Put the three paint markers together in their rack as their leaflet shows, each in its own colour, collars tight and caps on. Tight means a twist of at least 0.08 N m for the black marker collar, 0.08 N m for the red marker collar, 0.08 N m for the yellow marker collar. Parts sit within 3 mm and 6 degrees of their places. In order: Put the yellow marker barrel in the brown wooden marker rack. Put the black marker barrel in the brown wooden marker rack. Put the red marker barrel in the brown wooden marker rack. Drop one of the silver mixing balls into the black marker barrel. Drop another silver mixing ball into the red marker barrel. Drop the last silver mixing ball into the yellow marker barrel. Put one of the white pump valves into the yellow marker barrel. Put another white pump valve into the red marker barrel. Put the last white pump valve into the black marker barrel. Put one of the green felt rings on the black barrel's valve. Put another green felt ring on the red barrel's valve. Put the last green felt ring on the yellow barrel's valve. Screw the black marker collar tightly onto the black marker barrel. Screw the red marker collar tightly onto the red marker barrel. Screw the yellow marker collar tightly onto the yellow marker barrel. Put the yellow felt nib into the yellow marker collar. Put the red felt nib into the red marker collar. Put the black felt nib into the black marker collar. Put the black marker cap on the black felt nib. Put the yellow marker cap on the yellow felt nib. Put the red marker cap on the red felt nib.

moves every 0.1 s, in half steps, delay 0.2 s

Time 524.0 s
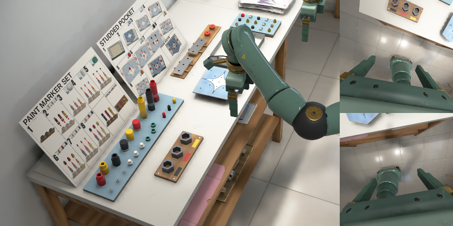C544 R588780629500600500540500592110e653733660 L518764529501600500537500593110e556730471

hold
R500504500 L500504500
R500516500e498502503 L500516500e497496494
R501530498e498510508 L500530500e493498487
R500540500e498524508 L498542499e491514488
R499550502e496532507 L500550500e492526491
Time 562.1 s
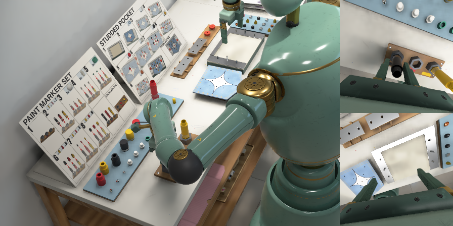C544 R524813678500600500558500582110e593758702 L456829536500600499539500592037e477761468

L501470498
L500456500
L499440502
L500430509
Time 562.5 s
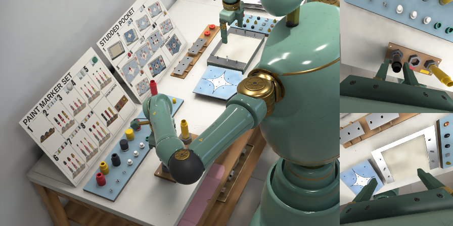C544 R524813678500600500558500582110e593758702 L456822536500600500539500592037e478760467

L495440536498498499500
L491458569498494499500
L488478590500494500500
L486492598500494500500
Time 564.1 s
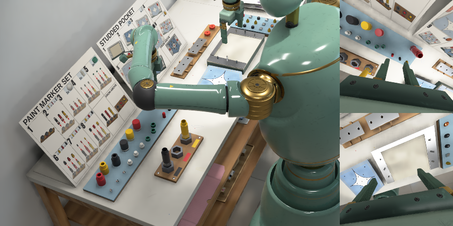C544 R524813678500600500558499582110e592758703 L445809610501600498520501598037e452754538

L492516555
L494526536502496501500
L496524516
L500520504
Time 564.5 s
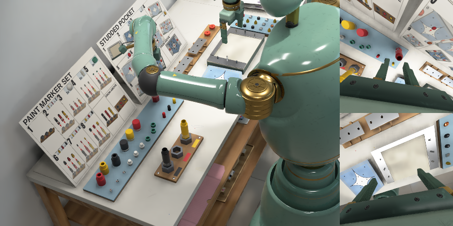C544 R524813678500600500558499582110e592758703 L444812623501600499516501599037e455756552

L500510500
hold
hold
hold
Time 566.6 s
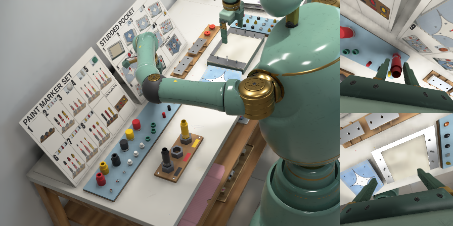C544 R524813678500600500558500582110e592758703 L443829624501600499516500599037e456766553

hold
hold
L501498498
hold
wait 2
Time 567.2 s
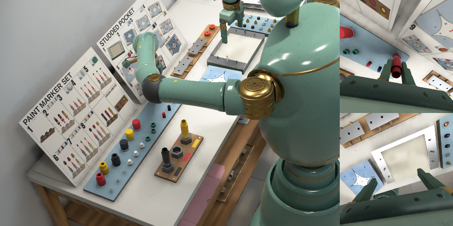C544 R524813678500600500558500582110e592758703 L443829624501600499516501599025e456766553

L501492498
L501482498
L500466500
L499454497
L503442486500502500500
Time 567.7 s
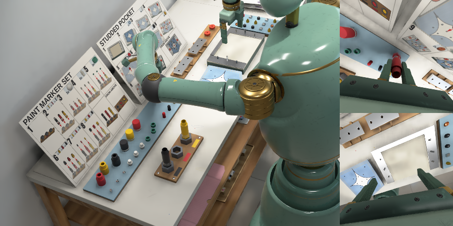C544 R524813678500600500558500582110e592758703 L443825624501600499516500599025e456764553

L506438469500504500500
L511456444500506500500
L517480422500510500500
L518494411498512499500
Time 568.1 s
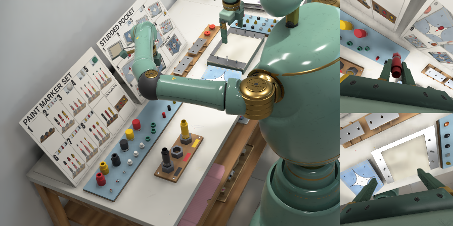C544 R524813678500600500558500582110e592758703 L444814617500600500519500598025e453757545

L518498411498510499500
L518500411498510499500
L516500410498512499500
L517500409498512499500
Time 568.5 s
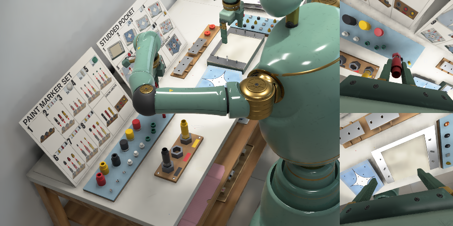C544 R524813678500600500558500582110e592758703 L448813598500600500527500596025e451756525

L519498410498510499500
L518498411498510499500
L518500411498510499500
L524500413498510499500
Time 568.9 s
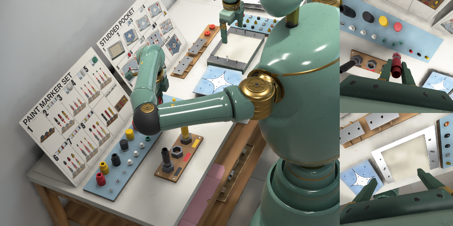C544 R524813678500600500558500582110e592758703 L452813578499600500535500594025e454757505

L532500415498510499500
L542502422498508499500
L547506430498506499500
L539520446498504499500
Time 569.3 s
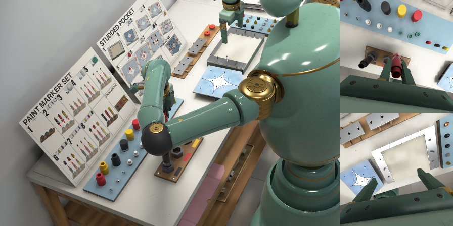C544 R524813678500600500558500582110e592758703 L458813560499600500541500591025e461758488

L526534466499504497500
L513536485499502497500
L506528494
L503520499
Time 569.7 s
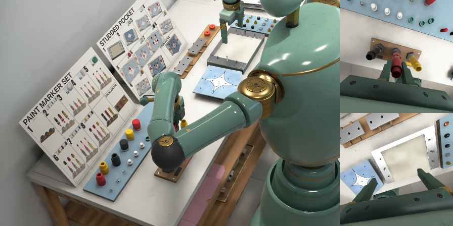C544 R524813678500600500558500582110e592758703 L464819552501600499543500590025e466760480

L500514500
hold
L501502498
hold
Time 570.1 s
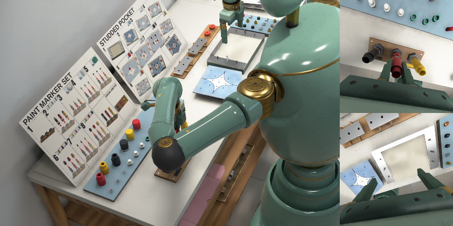C544 R524813678500600500558500582110e592758703 L464823552501600499543500590025e466761480

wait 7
L498500499
hold
L501502498
L501504498
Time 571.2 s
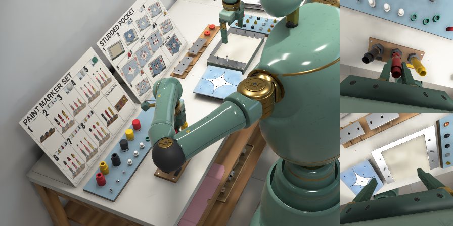C544 R524813678500600500558500582110e592758703 L464823552501600499543500590025e466761480

L500504500
L500504500
L500506500
L501508498
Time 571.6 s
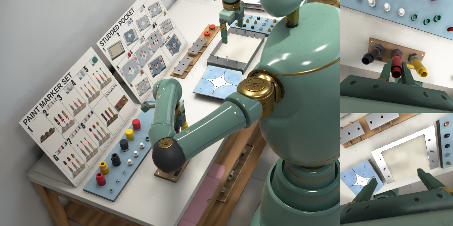C544 R524813678500600500558500582110e592758703 L464824552501600499543500590025e466761480

L501506498
L500504500
hold
hold
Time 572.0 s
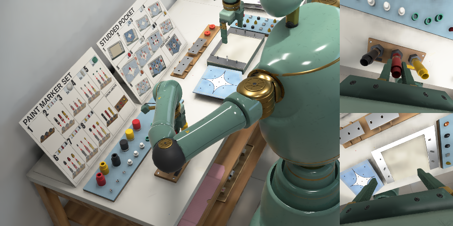C544 R524813678500600500558500582110e592758703 L464825552501600499543500590025e466762480

hold
L501502498
L501506498
L500510500
L500510500
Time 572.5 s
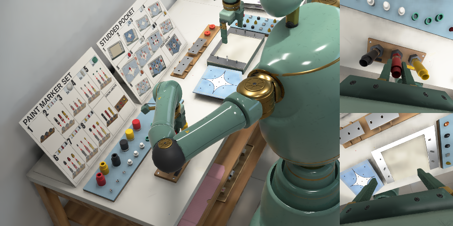C544 R524813678500600500558500582110e592758703 L464826552501600499543500590025e466762480

L500508500
L501508498
L501508498
L500504500
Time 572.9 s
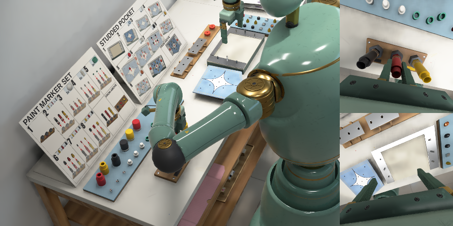C544 R524813678500600500558500582110e592758703 L464828552501600499543500590025e466763480

L500502500
hold
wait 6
L500500500500500500514
L500500500500500500512
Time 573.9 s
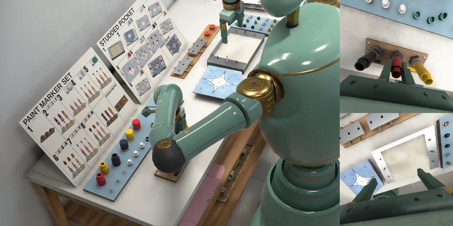C544 R524813678500600500558500582110e592758703 L464829552501600499543500590025e466763480

hold
L501498498
hold
hold
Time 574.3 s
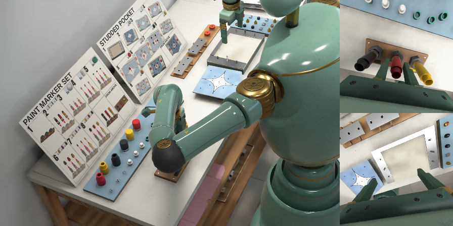C544 R524813678500600500558500582110e592758703 L464829552501600499543500590037e466763480

hold
hold
L502492501
L502484501
L500470500
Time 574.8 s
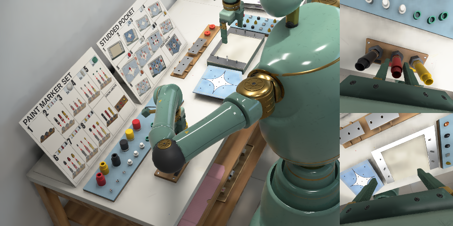C544 R524813678500600500558500582110e592758703 L464829552501600499543500590037e466763480

L500458500
L500446500
L495440497
L471448486
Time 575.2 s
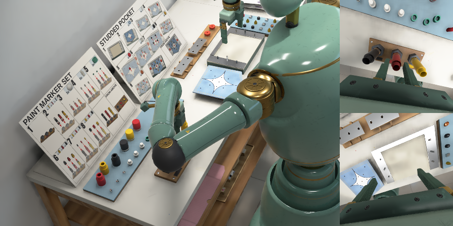C544 R524813678500600500558500582110e592758703 L463820552501600500543500590037e467760480

L441468474
L425486467
L418496465
L417502464
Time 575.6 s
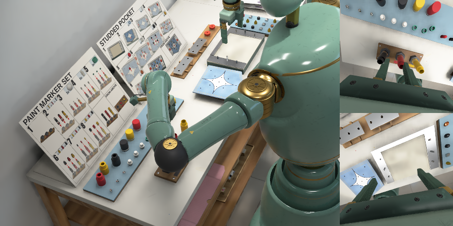C544 R524813678500600500558500582110e592758703 L452812547501600500543500590037e469759477

L415506463
L417518467
L420532471
L427548475
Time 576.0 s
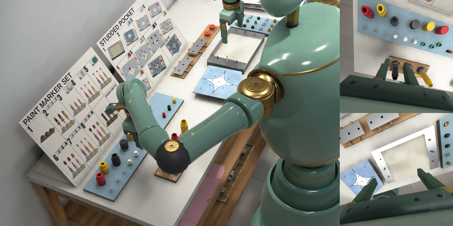C544 R524813678500600500558500582110e592758703 L434814540502600500543500590037e469759476

L437558481
L453562485
L467562488
L482556495e494508510
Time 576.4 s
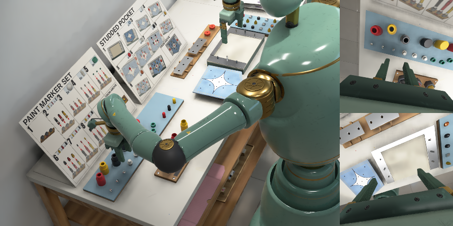C544 R524813678500600500558500582110e592758703 L420826535502600499543500590037e466763480

L494546499
L500530500
L503520499
hold
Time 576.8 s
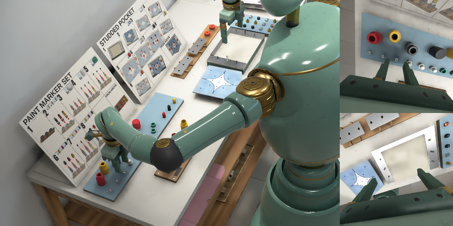C544 R524813678500600500558500582110e593758702 L418836535501600499543500590037e465764482

hold
hold
L500500500
L500500500
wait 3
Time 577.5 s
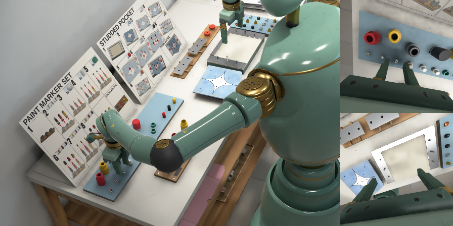C544 R524813678500600500558500582110e592758702 L418837535501600499543500590037e465765482

L501504498500500500485
L501510498
L503516499
L503522499
L501520498
L501512498
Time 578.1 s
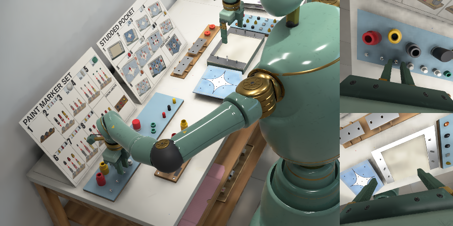C544 R524813678500600500558500582110e593758702 L418840535501600499543500590022e465766483

L500504500
hold
hold
hold
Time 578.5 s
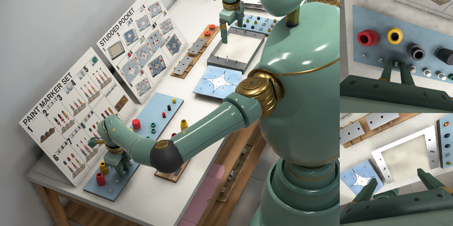C544 R524813678500600500558500582110e593758702 L418842534501600499543500590022e465766483

L503500499500500500478
hold
hold
L500498500
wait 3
L500492500
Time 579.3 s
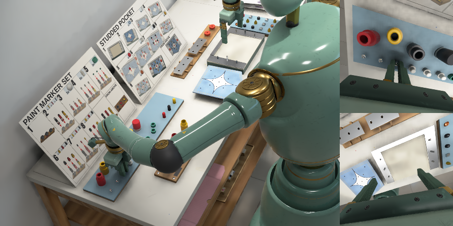C544 R524813678500600500558500582110e592758702 L418842534501600499543500590010e465766483

L502484501
L503470499
L501456498
L501440498
L503428499500500500500
